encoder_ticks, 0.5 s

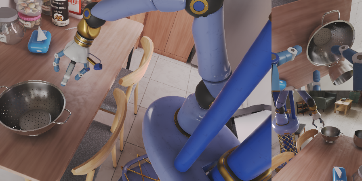R joints -64 22 -24 106 38 44 -73, 372 398 225, 0 39 -92, 0 92 39, 70, tips 0 -43 146, 37 21 146, -38 21 146. Torso joints 508. Camera -221 552 815, 54 -44 -71, -47 -87 18
1325,2297,1776,3257,2478,2547,1214,70,0,-43,146,37,21,146,-38,21,146,508

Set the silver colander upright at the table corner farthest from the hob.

1320,2254,1762,3251,2436,2588,1246,70,0,-43,147,37,21,146,-38,22,146,508
